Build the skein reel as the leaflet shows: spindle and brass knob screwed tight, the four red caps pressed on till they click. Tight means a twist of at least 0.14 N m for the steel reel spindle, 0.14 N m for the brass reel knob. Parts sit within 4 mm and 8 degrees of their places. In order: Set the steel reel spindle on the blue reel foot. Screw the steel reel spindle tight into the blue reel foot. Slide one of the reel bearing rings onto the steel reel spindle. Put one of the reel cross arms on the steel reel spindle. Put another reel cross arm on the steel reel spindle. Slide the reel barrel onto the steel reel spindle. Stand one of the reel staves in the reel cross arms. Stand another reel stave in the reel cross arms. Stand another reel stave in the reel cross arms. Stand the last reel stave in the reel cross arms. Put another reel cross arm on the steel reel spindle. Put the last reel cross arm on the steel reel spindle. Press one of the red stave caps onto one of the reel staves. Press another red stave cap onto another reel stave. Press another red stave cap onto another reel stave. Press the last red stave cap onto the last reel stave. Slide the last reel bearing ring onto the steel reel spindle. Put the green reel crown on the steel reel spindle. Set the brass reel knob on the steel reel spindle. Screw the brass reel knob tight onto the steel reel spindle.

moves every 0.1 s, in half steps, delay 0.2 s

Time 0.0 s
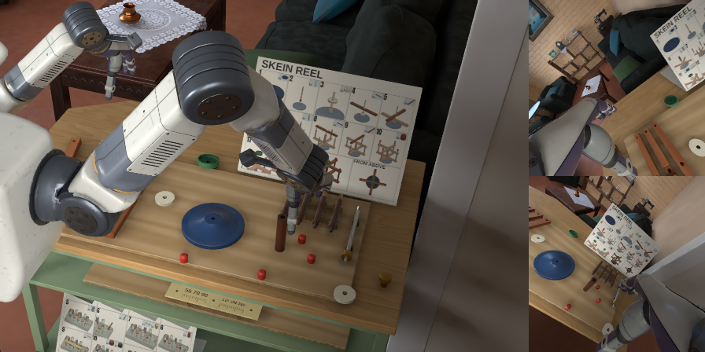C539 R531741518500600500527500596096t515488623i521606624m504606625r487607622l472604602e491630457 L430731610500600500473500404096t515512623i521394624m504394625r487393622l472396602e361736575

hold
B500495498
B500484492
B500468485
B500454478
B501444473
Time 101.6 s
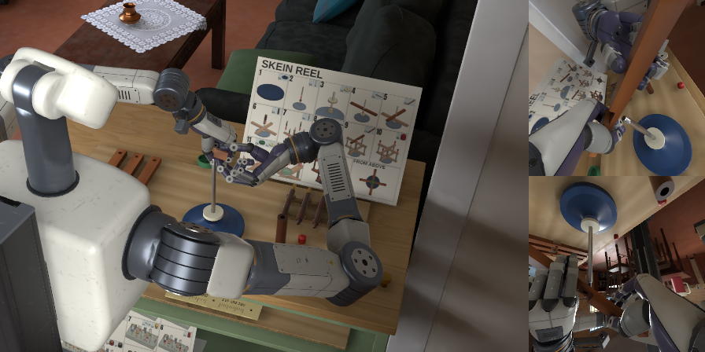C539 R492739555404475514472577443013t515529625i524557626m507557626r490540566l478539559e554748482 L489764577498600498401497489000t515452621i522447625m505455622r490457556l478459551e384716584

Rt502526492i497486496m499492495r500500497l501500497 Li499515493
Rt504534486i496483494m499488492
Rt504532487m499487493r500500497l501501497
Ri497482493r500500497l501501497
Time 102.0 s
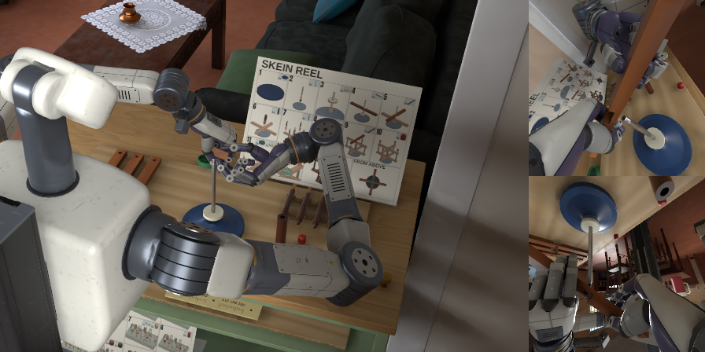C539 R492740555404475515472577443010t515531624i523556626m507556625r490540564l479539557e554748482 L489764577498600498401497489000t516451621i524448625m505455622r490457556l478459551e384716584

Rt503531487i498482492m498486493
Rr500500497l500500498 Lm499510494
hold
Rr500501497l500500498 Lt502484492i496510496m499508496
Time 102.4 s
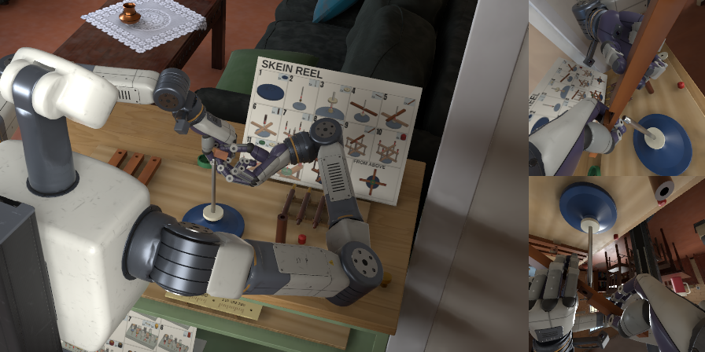C539 R492739555404475514472577443010t516531624i525555626m509556625r490540560l479540554e554748482 L489764577497600498401497489000t516451621i525449625m505455622r490457556l478459551e384716584

Lt500494498i498503499m499503499
Lt499501500i500500499m499499500
Rm496487493r500501498l500501499 Lt499503500i501498499m499497500
Lt499505500i501496500m500494500
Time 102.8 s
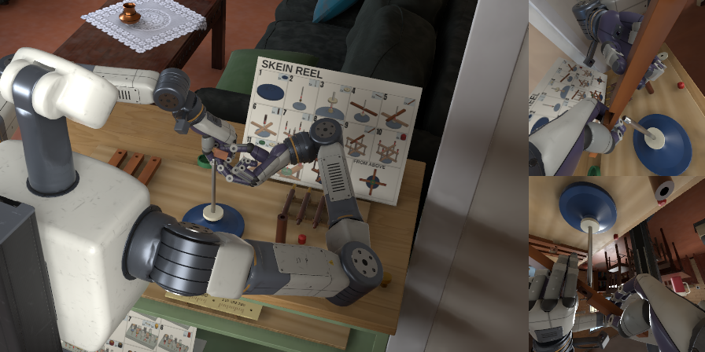C539 R492740555404475514472577443010t516531624i525555626m509556625r490541558l479540552e554748482 L489764577498600498401497489000t517452621i525446625m505455622r490457556l478459551e384717584

Lt498523502i500487500m500477502r500503503l501501503
Rr499501499l500501499 Lt498530504i500479501m500473503r500501503l500501503
Lt499526503i500482500m500480502r500502507l501502506
Lt500514501i498488500m501487501r500501504l500501503
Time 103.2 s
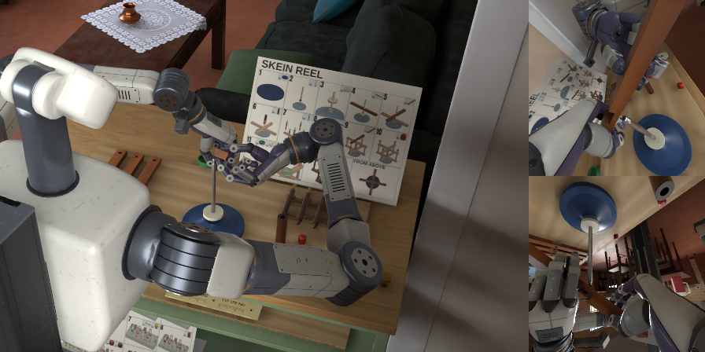C539 R492740555404475515472577443010t516531624i525556626m506556625r490542556l478541551e554748482 L489764577498600498401497489022t515471623i525433625m505434624r490459558l478459553e384716584

Lt500506500i498495500m501493501
Lr500500503l500500502
Li500499500m500498500r500500504
Lt500501500r500500504
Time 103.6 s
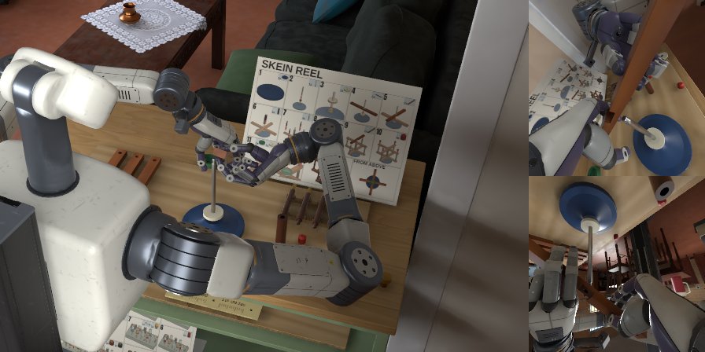C539 R492740555404475515472577443010t516531624i525556626m505556625r489542556l478542551e554748482 L489764577498600498401497489048t515485624i524421626m506422625r490460562l478461556e384716584

Lr500500505l501500502
hold
Rt501531487i495481492m500488494r500501500
hold
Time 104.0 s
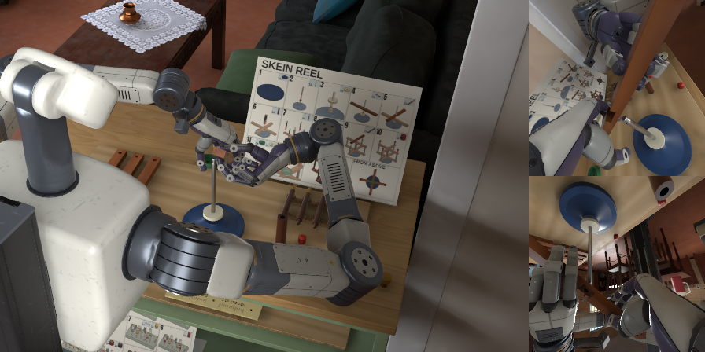C539 R492740555404475515472577443010t517531624i525556626m505555625r489542556l478542551e554748482 L489764577498600498401497489050t515485624i524421625m506421625r490460568l479461559e384716584

hold
Lr500500499
R499498498506500499500t499532487i489481491m499490494 L499496498
R498500497511498496500 L499488498
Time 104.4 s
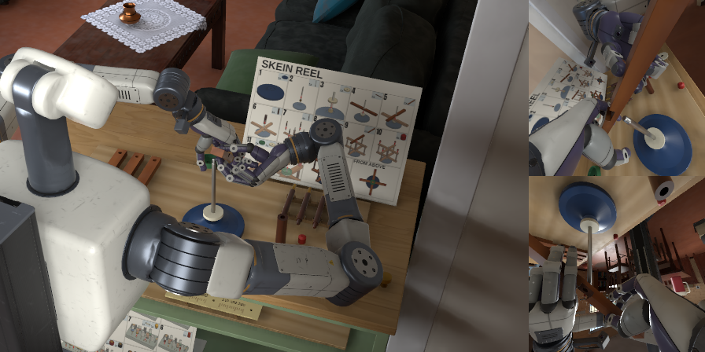C539 R492740555404475515472577443010t518530624i531555626m507555625r490543556l478542551e554748482 L489764577498600498401497489050t515485624i524421625m506421625r490460569l479461559e384716584

R497500495515496494500 L497480499r500500499e498480501
R497502495518496492500e503492498 L496474498502500499500r500500498e496480500
R499502494523494492500 L496468498e494480501
R498502492526494490500 L495464496502500499500
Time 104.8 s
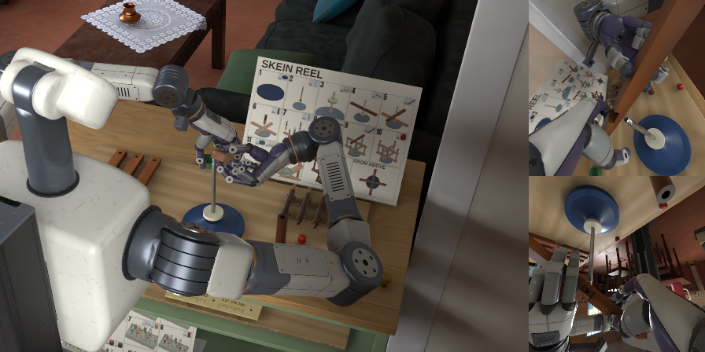C539 R492740554403478511476583450010t514531624i523556626m507556625r490543556l478542551e554747482 L488761577498600498401498489050t515486624i524421625m506421625r490460567l479461559e383714584

R495504491528492489500 L494462497
R496504493530492488500 L494460497502500499500
R496508493530492488500 L492464498
R496510493530494488500 L495466499501500497500t500496500i500504500m500504500
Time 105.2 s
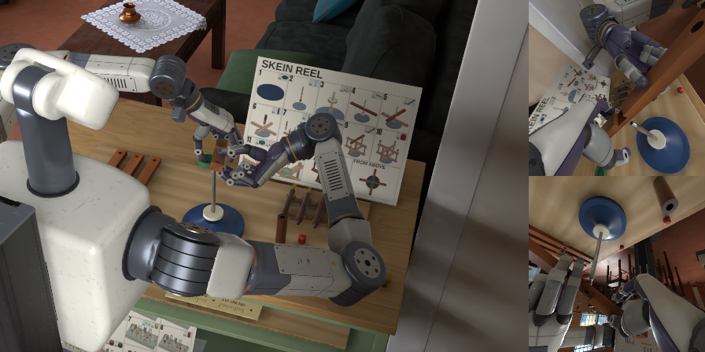C539 R491741552401484502484592465010t514531624i523556626m507556625r490543556l478542551e555747481 L487753576498600499401498489050t515486624i524421625m506421625r490460566l479461559e382710584

R496512493530494488500 L496468498t500493500m500503500r500500499
R499514494530494488500 L497472495t500497500m500503500r500500499
R500512496528492489500 L498476497t500491499i499505499m500504499l500500499
R498512497525492491500 L499480498t500501500i499500500m500501500r500500501l500501500
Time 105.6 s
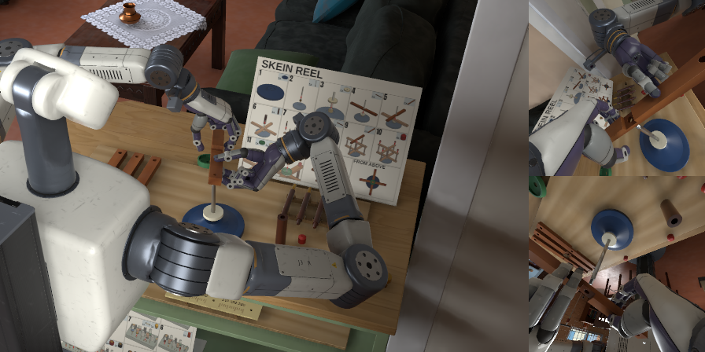C539 R490743551400493495494599484010t514531624i523556626m507556625r490543556l478542551e555747479 L486747575500600499401500489042t515481624i524425626m506424625r490460566l479461559e381708584

R499508498521494493500 L498484501502500499500i500499500r500500501l500500501
R499508498515498494500 L498490501l500500501
R499504498511498496500 L500494500
R499502498508498498500
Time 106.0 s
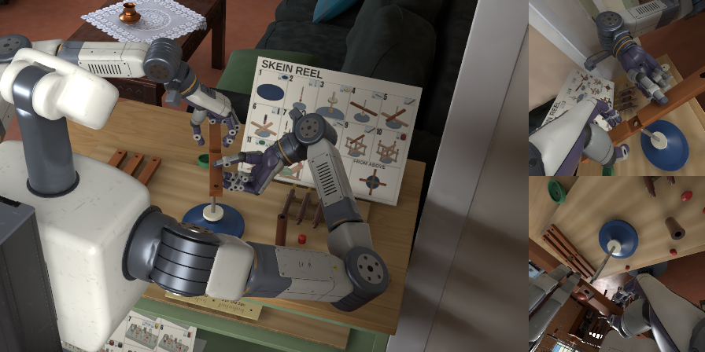C539 R490746550400499490499600499010t514531624i523556626m507556625r490543556l478542551e556747478 L486744575500600500401500489041t515481624i523425625m506425625r490460566l479461560e381706584

R502500499
hold
hold
Rt504530487i497479490m498489495
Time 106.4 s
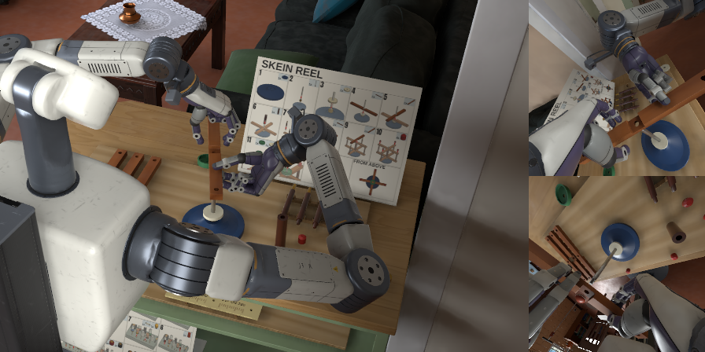C539 R490746550401501489500600502010t514531624i523556626m507556625r490543556l478542551e556747477 L486743575500600500401500489042t515481624i524425625m506425625r490460566l478461560e381706584

hold
L502500499499502503500t500497500i500501500m500501500
L506502494496506509500t501488498i500505499m500505499r500500498l501500498
L508502493494508510500t500495500i500505500m500505500r500500499l501500500
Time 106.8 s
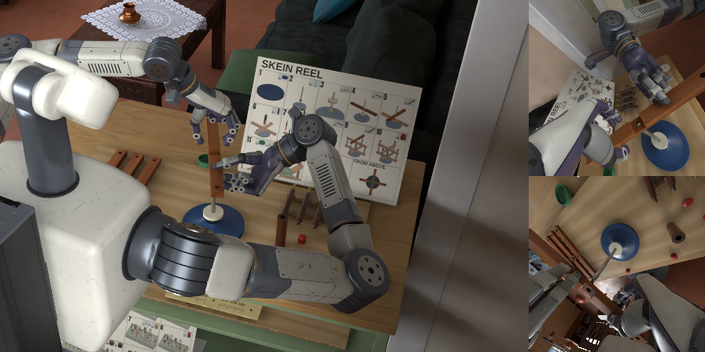C539 R490746550401501489500600502010t515531624i520557626m505555625r490543556l478542551e556747477 L486744575499600500401499489041t515481624i524425625m506425625r490460566l478461560e381706584

R500500500t502530488i500477490m500491496 Lt500497500i500504500
Lt499500501i500503501m500504501r500500501l500500501
Lt500498500i500504500m500504500
Lt500497500i500505500m500505500
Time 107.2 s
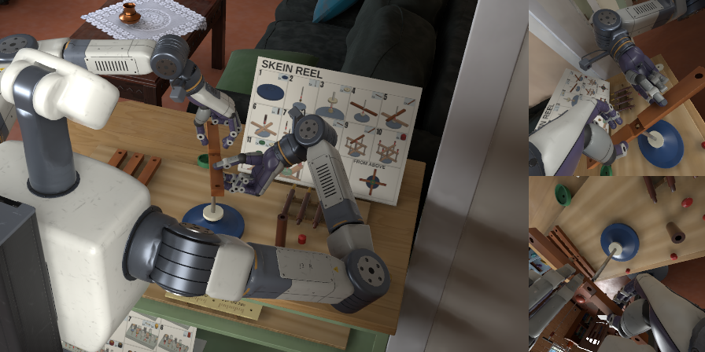C539 R490746550401501489500600502010t515531624i521557626m506556625r490543556l478542551e556747477 L487744574495600498400495493029t515475624i524430625m506431625r490460566l479461560e384706583

Lt500496500i500506500m500505500
Li500505500m500505500
Lt500502500i500501500m500505500
Lm500505500
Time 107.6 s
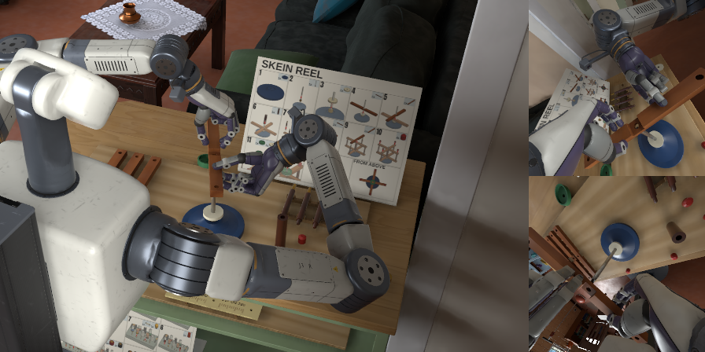C539 R490746550401501489500600502010t515531624i521557626m506556625r490543556l478542551e556747477 L487744574495600498400495493020t515472624i524436626m506437625r490460566l479461560e384706583

Rt501530488i498477489 Lm500505500
Li500499500m500505500
Lm500505500
Lm500505500
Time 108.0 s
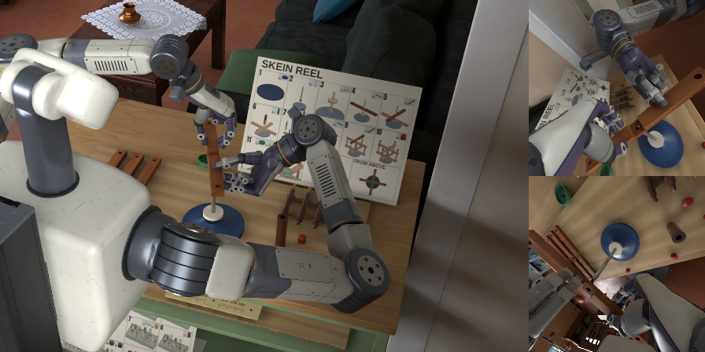C539 R490746550401501489500600502010t516531624i523557626m506555625r490543556l478542551e556747477 L487744574495600498400495493021t515475624i524436626m506443626r490460566l479461560e384706583

Rt499530488i495478490 Lm500506500
Lt501488497i499506498m500505497r500500499l500500499
Lt502476493i498512496m499509494r500500497l500500497
Rt498530488m500492497 Lt502473491i498513496m499510493l501500497
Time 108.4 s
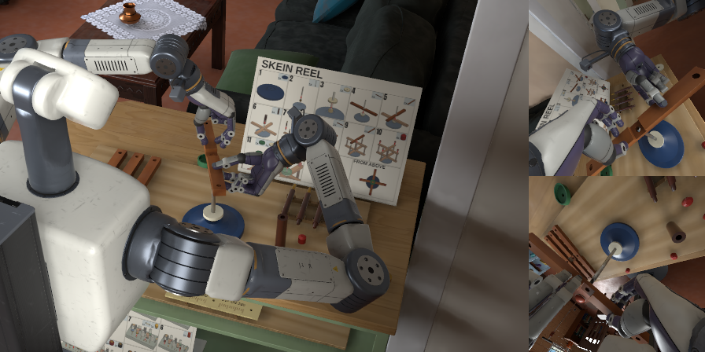C539 R490746550401501489501600501010t516531624i525557626m506555625r490543556l478542551e556747477 L487744574495600498400495493017t515474624i524437625m506447626r490460566l479461560e384706583

Lt502480494i499506498m499511494
Lt500501500i501496501m500497499l501500500
L497500499t499516504i501486502m501483502r500500502l500500501
Lt499526506i501483503m501478503l500500502
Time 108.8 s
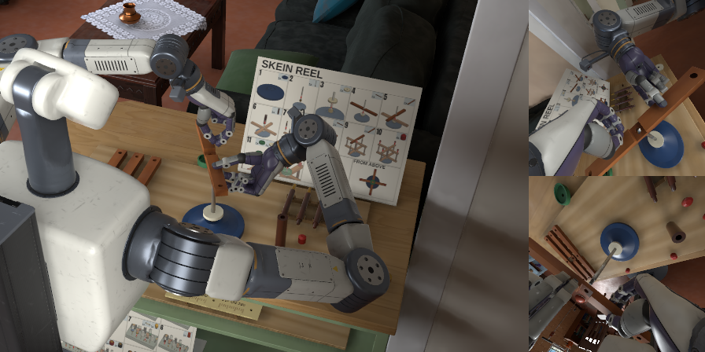C539 R490746550401501489501600501010t516530624i526556626m507555625r490543556l478542551e556747477 L487744574495600498400495493000t516455619i522444623m505451622r490460563l479461557e384706583

Lt499527505i501483502m501480503r500500502
R500500500506502499500 L500502500t499522502m500487501
R501502502511504499500 L500504500t500514500l500500501
R502506499515504498500t503530488i494482491m498488494 L500504500502498499500t500502500
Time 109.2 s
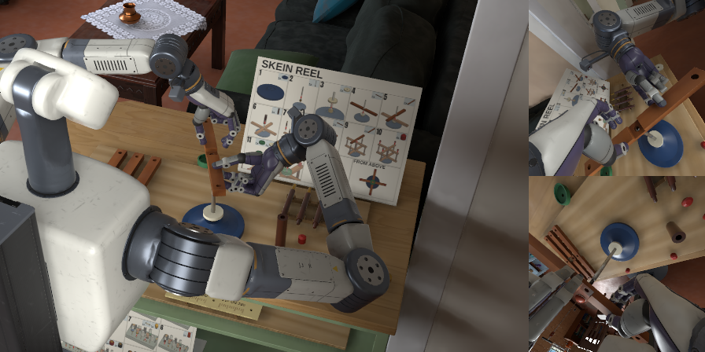C539 R490746550401501490501600503009t512531624i526554626m507557627r490543556l478542551e556747477 L487744574495600498400495493043t515483625i524425625m506427625r490460565l479461559e384706583

R502508499516506500500 L498508501502498496500t500496500
R500508500516504500500t505529488i495480490 L496510500502498496500r500500501
R500508500513504499500i498478489 L494510501502496496500t500497500
R501504502 L494510501501496495500
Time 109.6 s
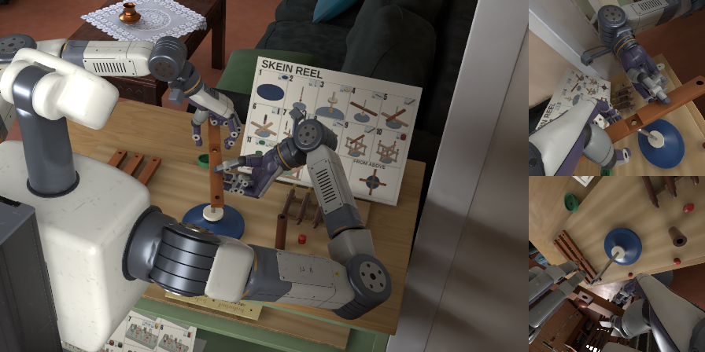C539 R490748550400502493502599512010t510531624i521555626m505557626r490543556l478542551e556748473 L486745574497600499400496491046t515484624i524424625m506424625r490460566l479461560e383706584

L497510502503496494500t500499500e487500501
hold
hold
L499502498r499500500
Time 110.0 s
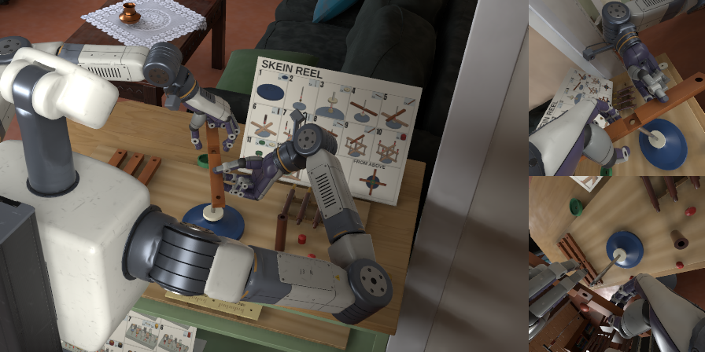C539 R490748550400503494502599515010t513531624i524555626m505556626r490543556l478542551e557748472 L486746575500600501401500489044t515483624i524424625m506424625r490460566l479461560e380706584

R500500500
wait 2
R500498500497500499500t505530488m500490495 Lr500499499
R500498500490502499500
R499498503485502497500
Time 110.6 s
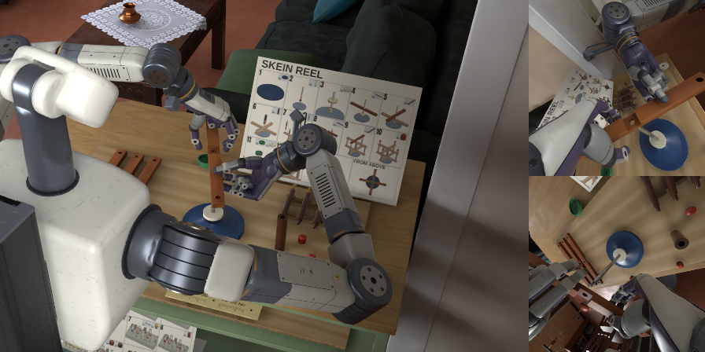C539 R490748550400503494502599515010t513531624i524555626m505556626r490543556l478542551e556748472 L486747575500600501401500489044t515483624i524424625m506424625r490460566l479461560e380707584

R498500501484502496500
R500498500485500495500
R500500500489500497500 Lr500500501
R501500502492500498500t507530488
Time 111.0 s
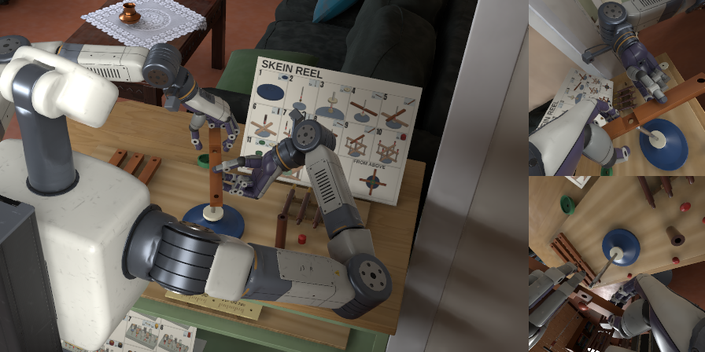C539 R490748550400505495505600505010t512531624i524554626m506557626r490543556l478542551e556746475 L486747575500600501401500489044t515483624i524424625m506424625r490459566l479461560e380707584

R498500501495500499500
hold
R500500500
hold
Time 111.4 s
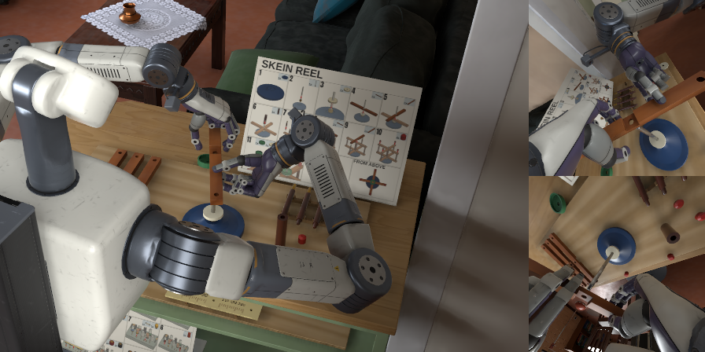C539 R490748550400506494506600499010t512531624i524554626m506557626r490543556l478542551e556746476 L486747575500600501401500489044t515483624i524424625m506424625r490459566l479461560e380707584

Rt508530488
hold
L502496499503502501500t500497500i500501500m500501500
L504488500509506500500t500492499i499504499m500504499r500500498l500500498
L506486499512506500500t500498500i500501500m500501500r501500500l501500500
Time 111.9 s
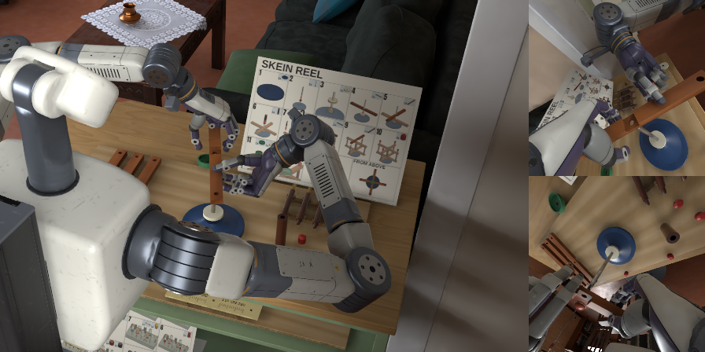C539 R490748551400506494506600499010t513531624i524555626m506556626r490543556l478542551e556746477 L486747575500600501401500489044t515483624i524424625m506424625r490459566l479461560e380706584

L506490499509506500500t500493499i500504500m500504499r500500499l500500499
L504496500t500499500i500500501m500501500r500500501l500500501
L501498502t500492498i500504499m500504499r500500498l500500499
Lt500499500i500501500m500500501r500500501l501500500
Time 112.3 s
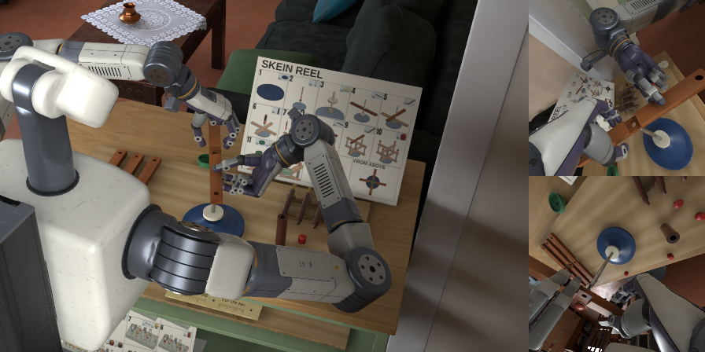C539 R490748550400506494506600500010t513531624i524555626m506556626r490543556l478542551e556746476 L487745575500600507400500493034t515476624i524427625m506427625r490460565l479461559e381705584

Rt509530488i495478489 Lt500499501i500505500m500503501
Lt500500502m500503501r500500501l500500501
Lt500498501i500505500m500505500
Lt500495500i500505500m500505500
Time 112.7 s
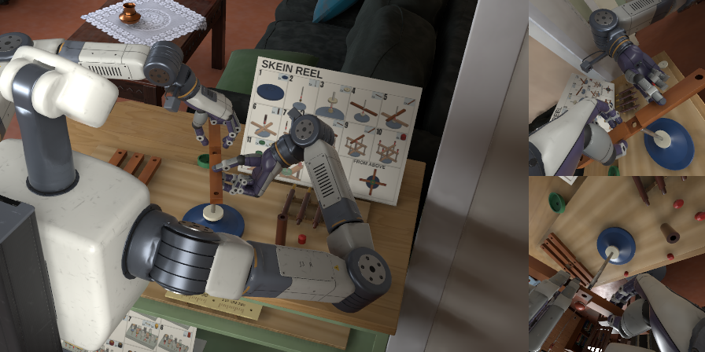C539 R490748550400506494506600499010t514531624i523555626m506556626r490543556l478542551e556746476 L487744575500600507400501493029t515474624i524430625m506430625r490460566l479461559e381705584

Lt500494500i500505500m500505500
Li500505500m500505500
Rt504531488m500492496 Lt500495500i500505500m500505500
Lt500495500i500505500m500505500
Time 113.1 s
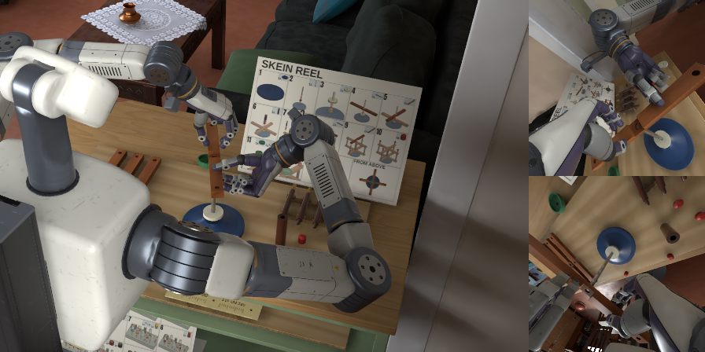C539 R490748551400506494506600499010t516530624i522556626m506555625r490543556l478542551e556746476 L487744575500600507400501493018t515469625i524437625m506436625r490460566l478461560e381705584

Lt500495500i500505500m500505500
Lt500495500i500505500m500505500
L500500500501500502500t500495500i500506500m500505500
Lt500494500i500506500m500506500
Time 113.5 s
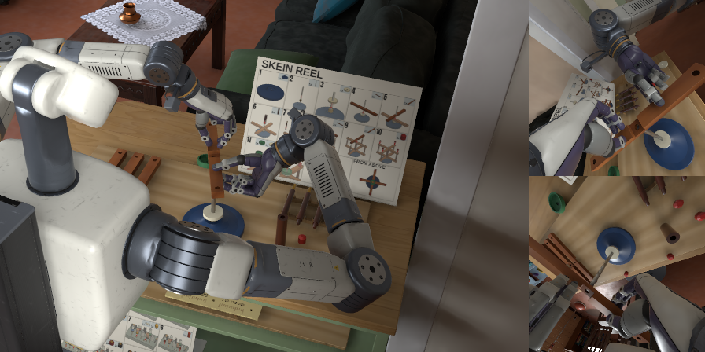C539 R490748550400506494506600499010t516530625i522556626m507555625r490543556l478542551e556746476 L487744575500600507400501493006t515463625i524443626m506442626r490460566l478461560e381705584

Lt500498499i500502499m500501499
Lt500494497i499502498m500501498r500500499l500500499
Lt501490495i498504497m500503497r500500497l501500497
Lt501485494i498508497m500506497
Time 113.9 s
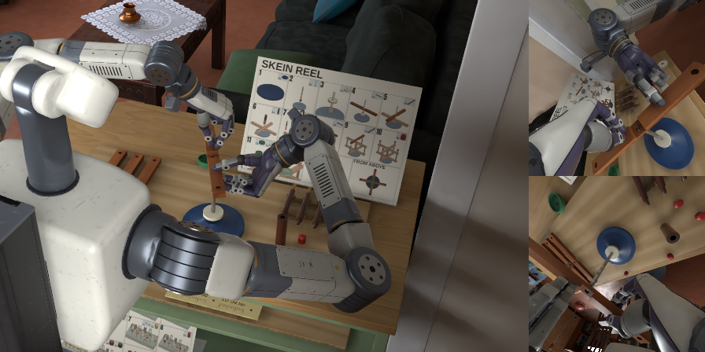C539 R490748550400506494506600499010t516530625i522556626m507555625r490543556l478542551e556746477 L487744575499600507400500493000t515458624i524446626m506447625r490460566l478461560e382705584

Lr500500497l501499497
Lr500500497l501499497
Rt503531488m499493497 Lr500500497
Lt501489495r500500497l500500498
